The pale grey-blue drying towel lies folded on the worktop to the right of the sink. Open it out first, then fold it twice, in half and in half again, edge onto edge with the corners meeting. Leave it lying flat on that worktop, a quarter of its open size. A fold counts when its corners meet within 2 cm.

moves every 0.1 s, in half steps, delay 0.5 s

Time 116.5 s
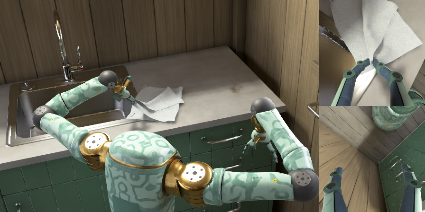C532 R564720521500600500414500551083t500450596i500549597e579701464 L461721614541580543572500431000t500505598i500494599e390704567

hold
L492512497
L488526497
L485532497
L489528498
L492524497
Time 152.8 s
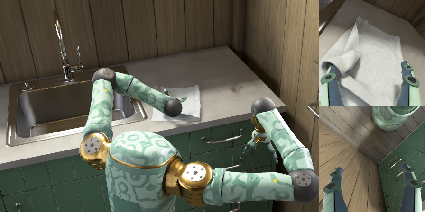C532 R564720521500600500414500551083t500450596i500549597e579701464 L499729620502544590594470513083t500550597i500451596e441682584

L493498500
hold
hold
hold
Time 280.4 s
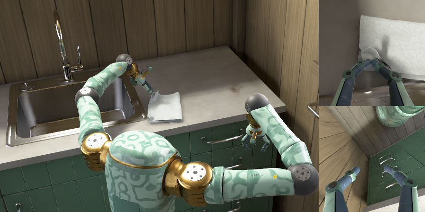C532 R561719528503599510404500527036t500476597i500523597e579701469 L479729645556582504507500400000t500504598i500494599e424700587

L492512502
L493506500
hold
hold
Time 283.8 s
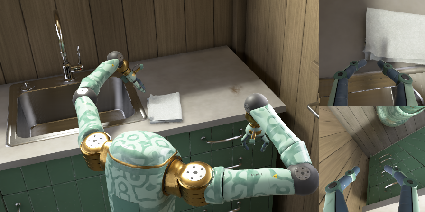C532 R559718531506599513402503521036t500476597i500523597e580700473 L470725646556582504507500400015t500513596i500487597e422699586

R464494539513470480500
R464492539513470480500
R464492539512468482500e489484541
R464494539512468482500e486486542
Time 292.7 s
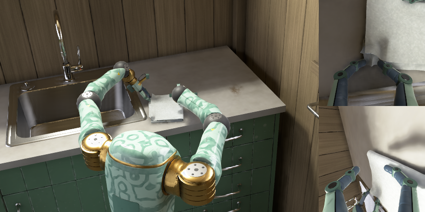C532 R506730639497550587502587450036t500476597i500523597e533707544 L475737648557582504507500400015t500513596i500487597e425704588

L504486493t500496500i500505500
L507476493t500496500i500505500
L513474495t500495500i500506500
L518482495t500495500i500507499
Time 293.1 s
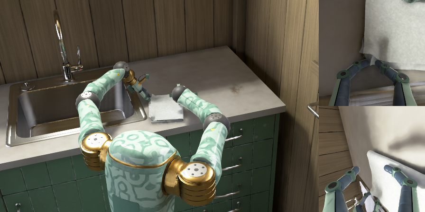C532 R506730639497550587502587450036t500476597i500523597e533707544 L475737647557582504507500400007t500509596i500491597e424704588

L518492498t500493499i500508498
L514502500t500492499i500508498
L508512498t500492496i500511495
L503516499t500488493i500519490
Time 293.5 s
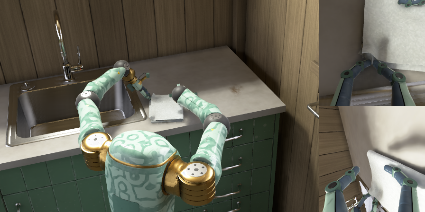C532 R506730639497550587502587450036t500476597i500523597e533707544 L476735647557582504507500400000t500506597i500495597e424703587

L499510497t500484490i500525485
Lt500484491i500524486
hold
hold
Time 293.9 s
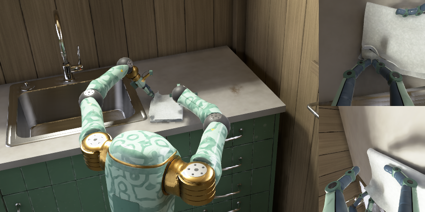C532 R506730639497550587502587450036t500476597i500523597e533707544 L479734647557582504507500400000t500504599i500494599e428703588

L502498497
hold
hold
hold
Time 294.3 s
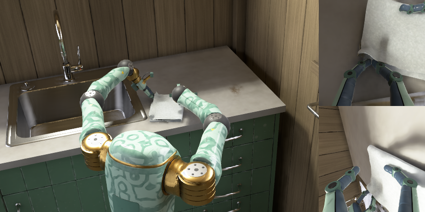C532 R506730639497550587502587450036t500476597i500523597e533707544 L479736648557582504507500400000t500504598i500496599e428704588

hold
L502484494
L503468492
L506462492
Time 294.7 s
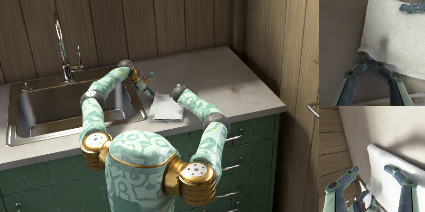C532 R506730639497550587502587450036t500476597i500523597e533707544 L479736648557582504507500400000t500503597i500495599e428704588

L506466492
L503478492
hold
hold
L501498496
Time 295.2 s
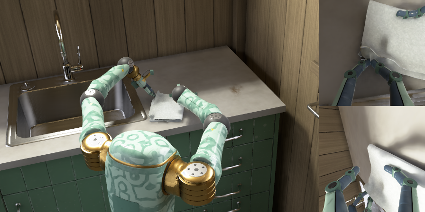C532 R506730639497550587502587450036t500476597i500523597e533707544 L480731647557582504507500400000t500503597i500495599e428701588

hold
L502500494
L509510494
L513520495
L509528497
L502530497e506510499
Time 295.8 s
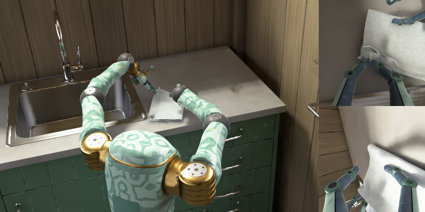C532 R506730639497550587502587450036t500476597i500523597e533707544 L480728647557582504507500400000t500503597i500495599e428700588

L498526496
R500498493 L499516494
hold
R501498496
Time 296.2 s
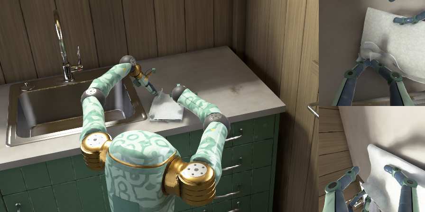C532 R506730639497550587502587450036t500476597i500523597e533707544 L482733647557582504507499400000t500503597i500495599e429702588

hold
L501502496
hold
hold
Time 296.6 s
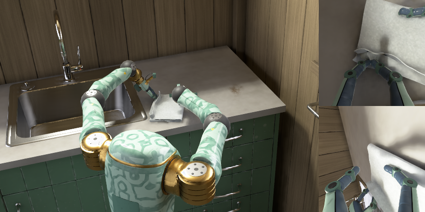C532 R506730639497550587502587450036t500476597i500523597e533707543 L482736647557582504507500400000t500503597i500495599e429703588

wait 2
R503498495
R506498494
R509498494
hold
R506498494
R509496494
hold
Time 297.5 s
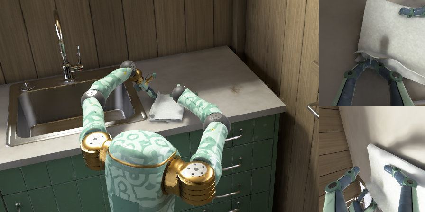C532 R506730639497550587502587450036t500476597i500523597e533707543 L482736647557582504507500400000t500503597i500495599e429703588

hold
hold
R503500495
R506500494
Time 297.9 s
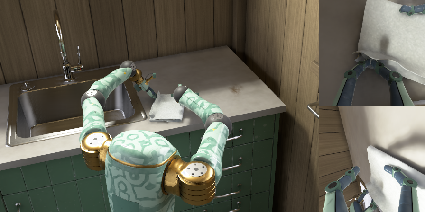C532 R507730639497550587502587450036t500476597i500523597e534707543 L482736647557582504507500400000t500503597i500495599e429703588

R506500494
R506498494
R507498493
R507498493
hold
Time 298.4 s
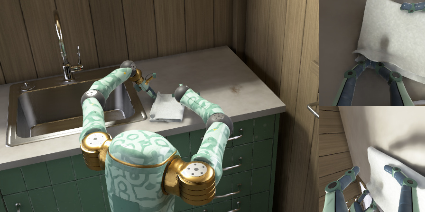C532 R509730638497550587502587450036t500476597i500523597e535707543 L482736647557582504507500400000t500503597i500495599e429703588

hold
hold
L498496496
L496490495
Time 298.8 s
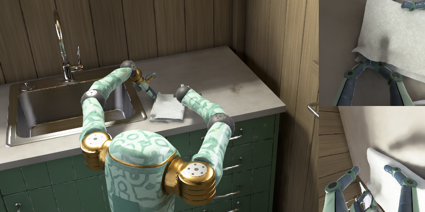C532 R510730638497550587502587450036t500476597i500523597e536707542 L482736647557582504507500400000t500503597i500495599e429703588

L496490495
hold
hold
hold
hold
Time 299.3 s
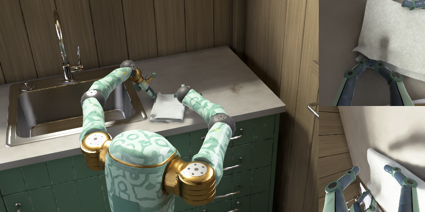C532 R510730638497550587502587450036t500476597i500523597e537707542 L482736647557582504507500400000t500503597i500495599e429703588

Lt500491495i500517490
Lt500502498i500503495
Lt500509499i500493497
Lt500510500i500492498
Lt500510500i500491499
Lt500504500i500495500
hold
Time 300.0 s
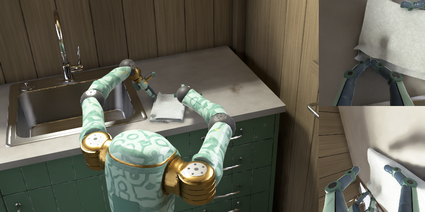C532 R510730638497550587502587450036t500476597i500523597e537707542 L481735647557582504507500400000t500503597i500495599e428703588

Lt500499500
L501496496
L501494496
L494490494
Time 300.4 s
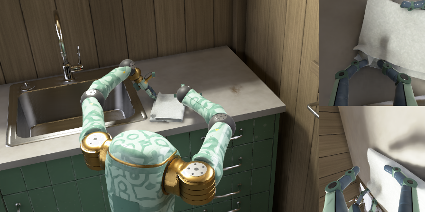C532 R510730638497550587502587450036t500476597i500523597e537707542 L481735647557582504507500400015t500514596i500488597e428703588

L489486495
L483478496
L479470495
L477460494
L477458494
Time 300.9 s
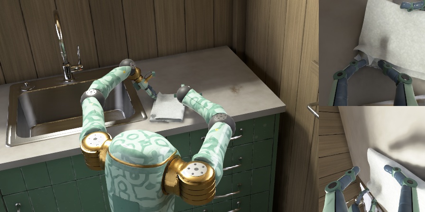C532 R510730638497550587502587450036t500476597i500523597e537707542 L481734647557582504507500400016t500514596i500487596e428702588

L486472495
hold
hold
hold
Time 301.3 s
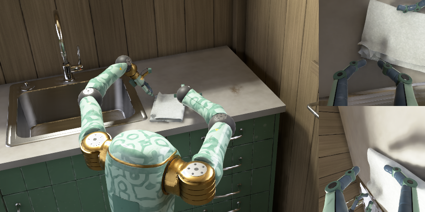C532 R510730638497550587502587450036t500476597i500523597e537707542 L477730647557582504507500400016t500513596i500487596e427701588

L502510497511502488500
L504524498521504476500
L504528498525504471500
L507528497525504471500
L507530500525504471500
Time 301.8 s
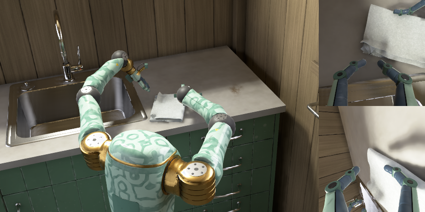C532 R510730638497550587502587450036t500476597i500523597e537707542 L475725647557582504507500400016t500513596i500487596e426699587

L506528499524502472500
L503516499516500484500
L499504497506500494500
hold
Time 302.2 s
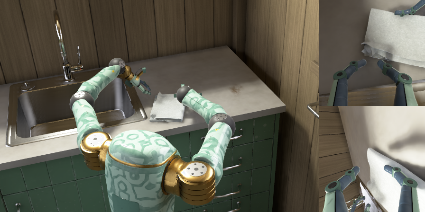C532 R510730638497550587502587450036t500476597i500523597e537707542 L476729648568573512506510401016t500513596i500487596e418704586

hold
L509498497497492508500
L516500498493486514500
L514500500494488513500
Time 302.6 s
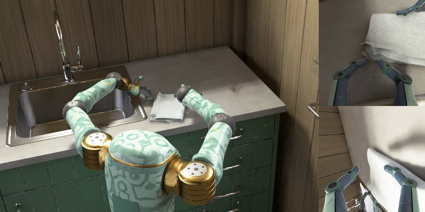C532 R510730638497550587502587450036t500476597i500523597e537707542 L477735649580557521508525403016t500513596i500487596e412710583

L509500501496492509500
L506498506
L504496508
L502498508
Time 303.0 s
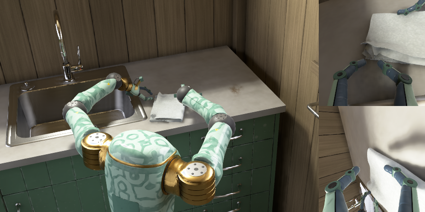C532 R510730638497550587502587450036t500476597i500523597e537707542 L477735649578558522509524403016t500513596i500487596e412710583

L500496507
L500496507
L500494507
L499496504
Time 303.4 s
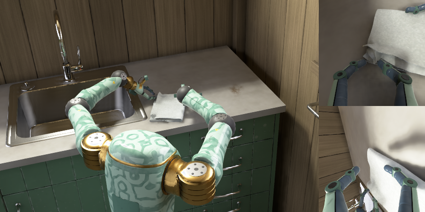C532 R510730638497550587502587450036t500476597i500523597e537707542 L479735650573564525514522403016t500513596i500487596e415708585

hold
hold
hold
L500496500
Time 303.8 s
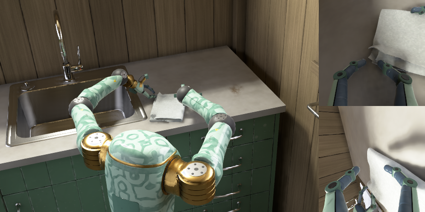C532 R510730638497550587502587450036t500476597i500523597e537707542 L480735652573564525514522403016t500513596i500487596e418708586

L498496506
L495494504
L489492498
L481490492
L480490487
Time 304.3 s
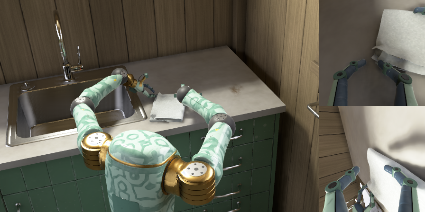C532 R510730638497550587502587450036t500476597i500523597e537707542 L479735654573564525514522403016t500513596i500487596e419708586

L486492488
hold
hold
hold
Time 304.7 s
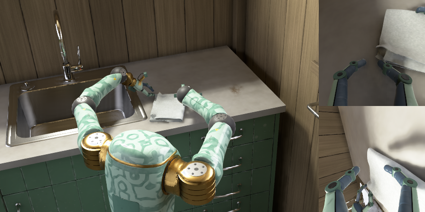C532 R510730638497550587502587450036t500476597i500523597e537707542 L478734655573564525514522403016t500513596i500487596e420708586

L506502485
L510508475
L511508481e493498496
L512506489
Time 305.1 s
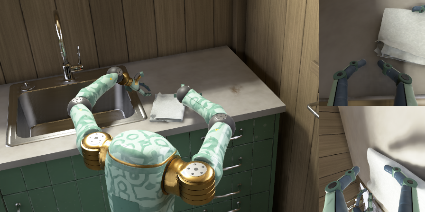C532 R510730638497550587502587450036t500476597i500523597e537707542 L475733654573564525514522403016t500513596i500487596e417708585

L511504498
R501498496 L509502501
L507500504
L506498506
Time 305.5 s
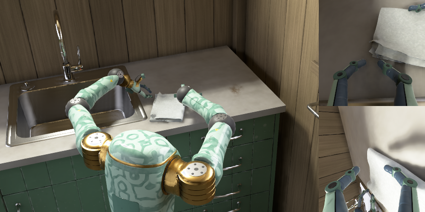C532 R510730638497550587502587450036t500476597i500523597e537707542 L476735651573564525514522403016t500513596i500487596e415708584

L504496505
L504496505
L504496505
L504496505
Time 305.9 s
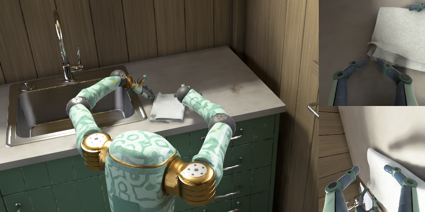C532 R510730638497550587502587450036t500476597i500523597e537707542 L478736651573564525514522403016t500513596i500487596e415708585

L504494505
L501494506
L497492501
L489490495
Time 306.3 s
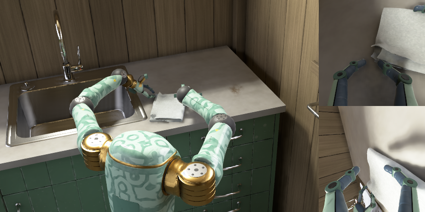C532 R510730638497550587502587450036t500476597i500523597e537707542 L479736654573564525514522403016t500513596i500487596e418708586

L481488492
L479490488
L486494488
L496496492
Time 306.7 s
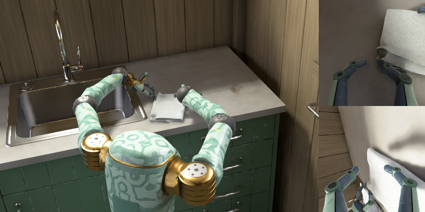C532 R510730638497550587502587450036t500476597i500523597e537707542 L480735655573564524514522403016t500513596i500487596e421708587

hold
hold
L507484490491502513500
L514470483483506525500
